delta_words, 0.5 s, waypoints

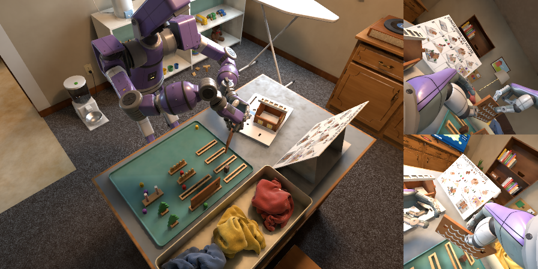R 124 782 708, 1 100 1, 95 0 -30, 2, tips 16 38 124, 23 55 126, 7 55 125, -10 42 56. L 158 819 811, -32 0 -95, -95 -3 32, 26, tips 15 -26 124, 23 -67 125, 6 -67 125, -10 -40 66. Base. Camera 1816, 0 76 65, 100 1 0

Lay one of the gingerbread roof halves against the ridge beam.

R right 0 close 2t502517493i499492497m499491495r500500500 L left 8 up 1 near 25 tipleft 1 close 6t500495500i500502500m500502500r500500500 B500500500
